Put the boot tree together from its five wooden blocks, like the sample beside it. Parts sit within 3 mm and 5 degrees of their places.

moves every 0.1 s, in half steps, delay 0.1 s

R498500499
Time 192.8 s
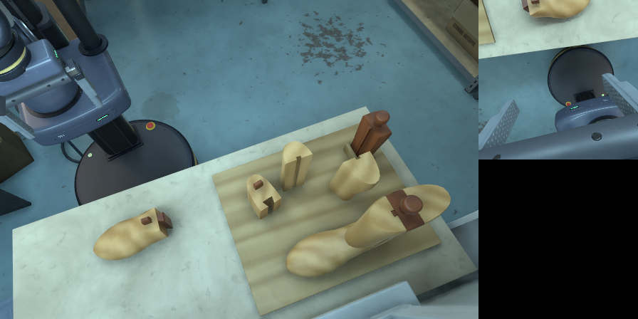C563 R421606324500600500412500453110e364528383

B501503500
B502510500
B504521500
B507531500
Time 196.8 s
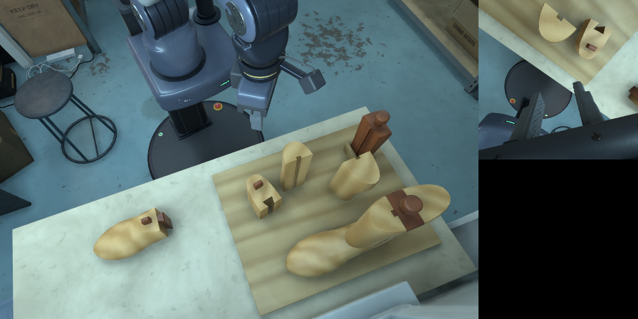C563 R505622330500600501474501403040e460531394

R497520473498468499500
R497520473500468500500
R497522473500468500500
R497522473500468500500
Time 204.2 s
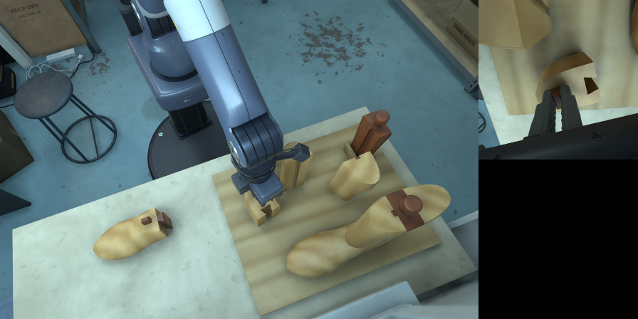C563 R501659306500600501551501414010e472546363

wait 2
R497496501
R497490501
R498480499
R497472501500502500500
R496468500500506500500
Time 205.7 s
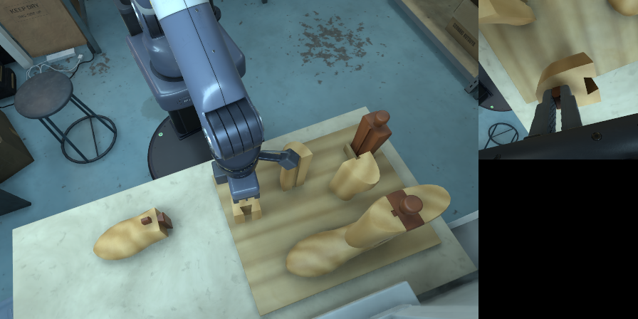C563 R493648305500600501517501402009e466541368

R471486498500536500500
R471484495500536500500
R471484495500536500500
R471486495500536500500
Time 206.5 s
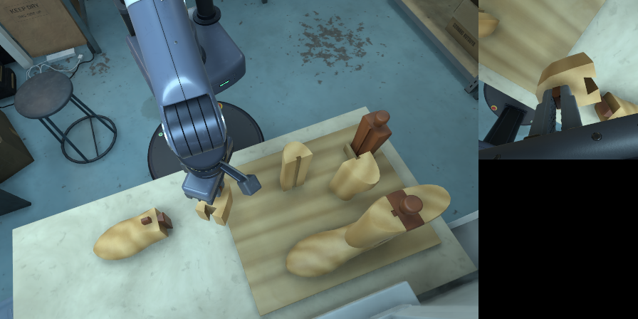C563 R482642303500600501463500407009e460539371

R469492494500536500500
R466496495500536500500
R463498496500536500500
R463500496500536500500
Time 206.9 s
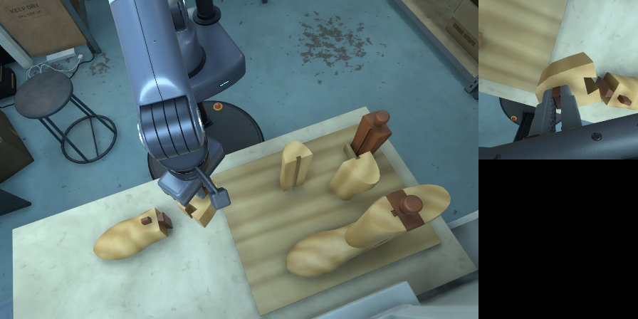C563 R475640301500600501439501421009e458538371

R463500496500536500500
R463500496499536502500
R464500494499536502500
R466498495500534500500
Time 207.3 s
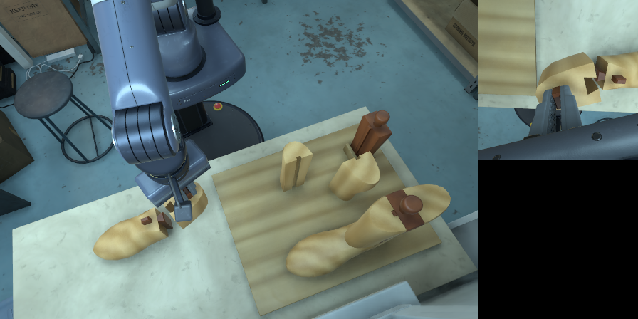C563 R467641300500600501420501440009e455538370

R469498494500532500500
R474500497500526500500
R480500498500520500500
R487498499498512499500
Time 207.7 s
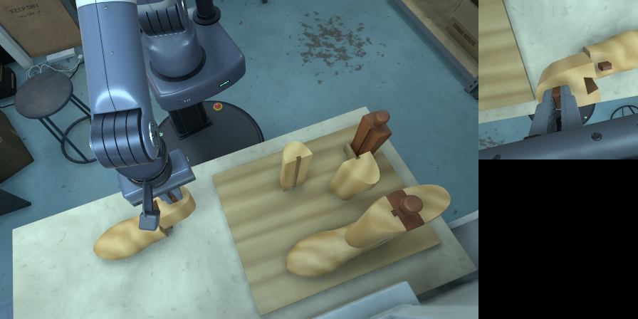C563 R461641298500600501408501461009e453538370

R491498500499508502500
R496498500
R498498499500500500500
R499498502
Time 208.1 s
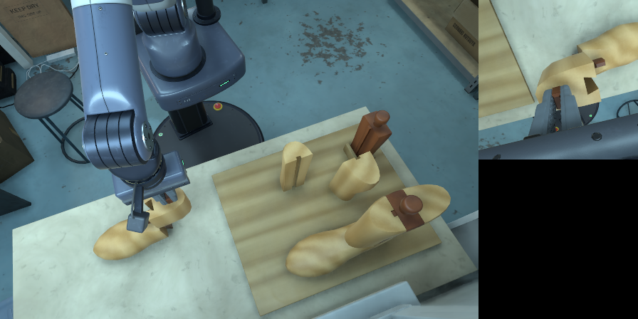C563 R459641298500600501405500467009e452538369

hold
hold
hold
R499500502
R497502501
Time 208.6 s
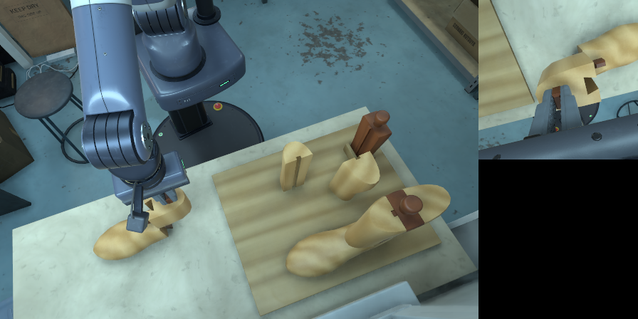C563 R459641298500600500406500467009e452538369

R498506499
R500506500
R499506502
R499506502
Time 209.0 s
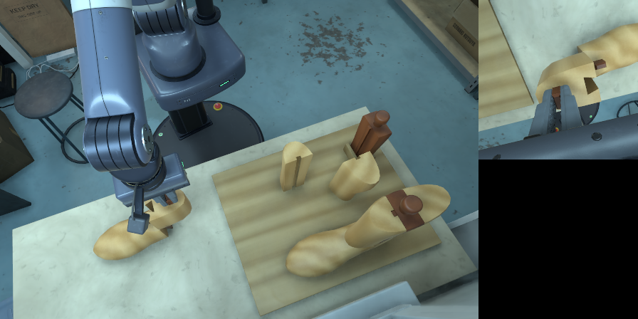C563 R459643298500600500406500467009e452539369

R499506502
R499508502
R499508502
R500506500
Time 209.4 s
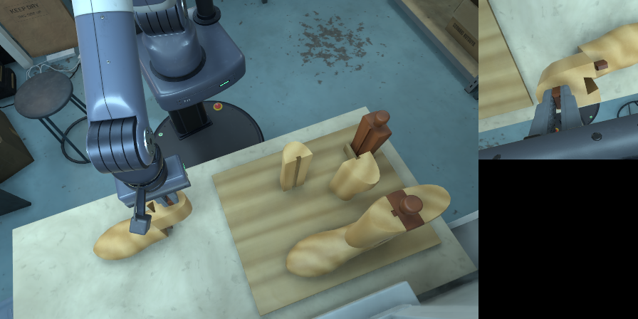C563 R459644298500600500406500467009e452539368

R500504500
R499502502
R499500502
hold
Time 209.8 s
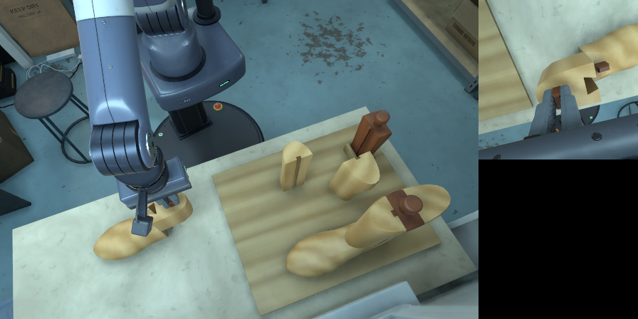C563 R459646298500600500406500467009e452540367

hold
R499500502
R499502502
R499504502
R499506502
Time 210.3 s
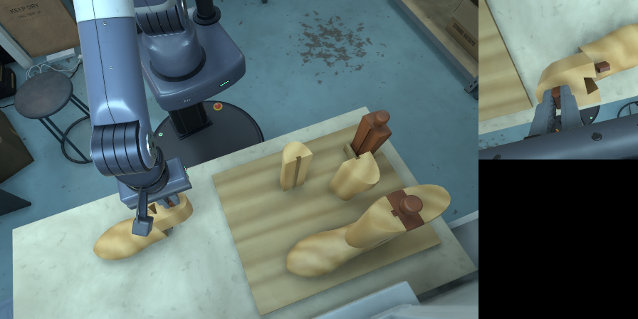C563 R459647298500600500406500467009e452540367

R499510502
R499512502
R499514502
R499514502
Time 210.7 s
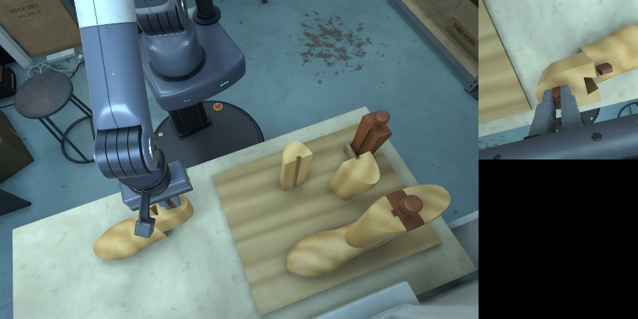C563 R459649298500600500406500467009e452540366

R499514502
R499514502
R499516502
R499516502
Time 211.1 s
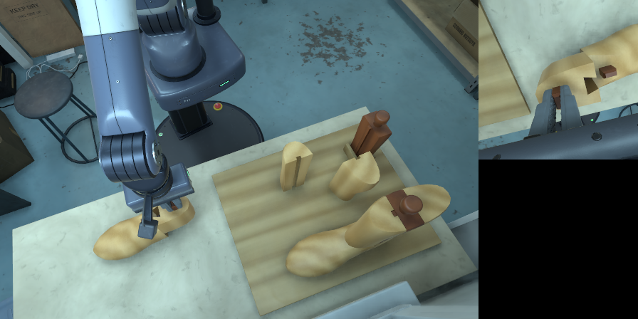C563 R459653298500600500406500467009e452541364

R499514502
R499514502
R499514502
R499516502
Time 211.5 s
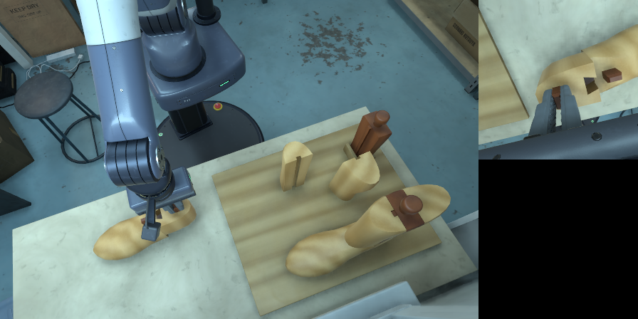C563 R459657298500600500406500467009e452543362

R499514502
R499512502
R500510500
R500508500
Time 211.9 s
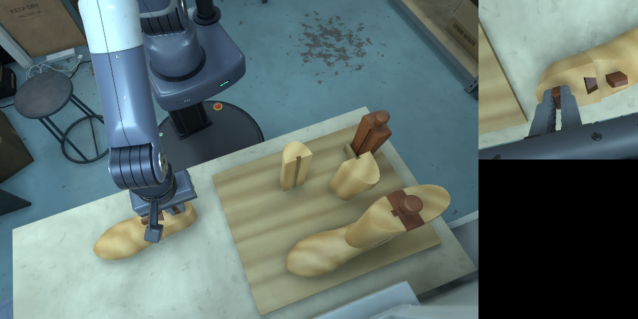C563 R459660298500600500406500467009e453544360

hold
R499500502
hold
hold
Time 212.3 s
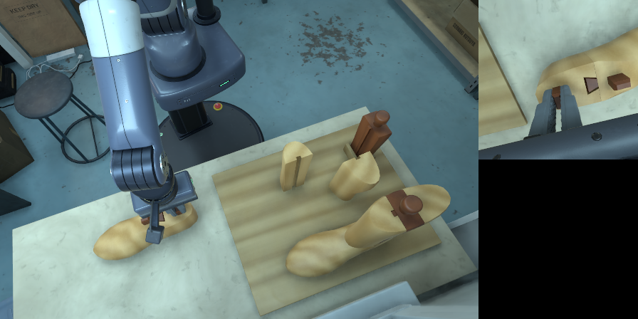C563 R459661298500600500406500467009e453545359

R499500502500500500515
hold
hold
hold
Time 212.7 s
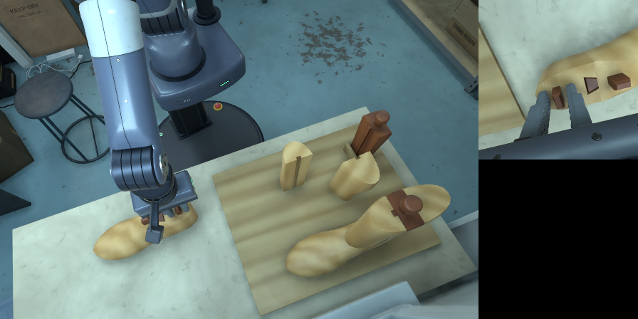C563 R459661298500600500406501467024e453545359

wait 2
R499494502500500500540
R499488502500500500540
R500474500500500500540
R502464501500502500537
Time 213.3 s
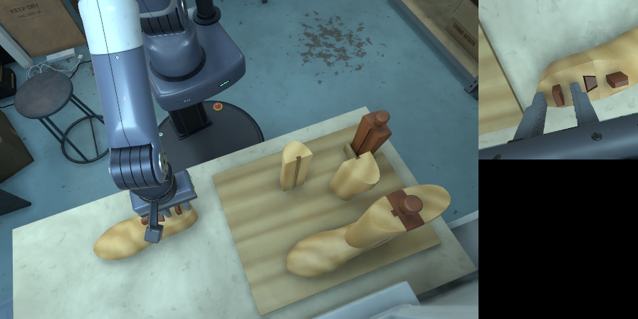C563 R459659298500600500406500467038e453544360

R504454505500504500500
R509450505500506500500
R518456508500514500500
R530464512500524500500
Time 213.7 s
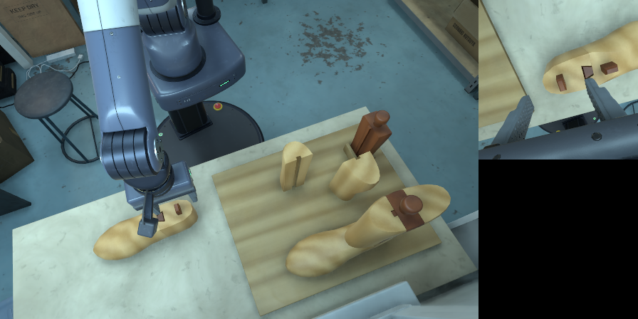C563 R460650298500600500404500471070e453541365

R539472517500530500500
R542476519500532500500
R545476518500532500500
R548478518501532498500
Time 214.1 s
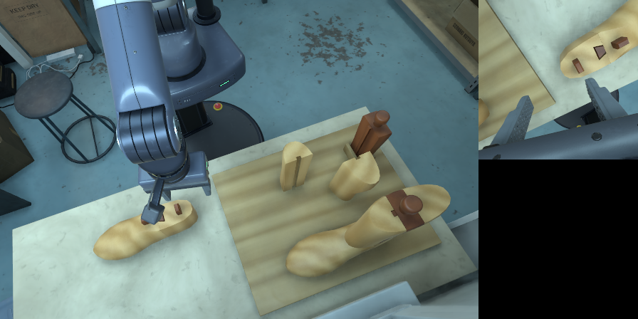C563 R469644302500600500400500493070e455538370

R546478517501532498500
R543476517500532500500
R545476518500534500500
R545478518500532500500
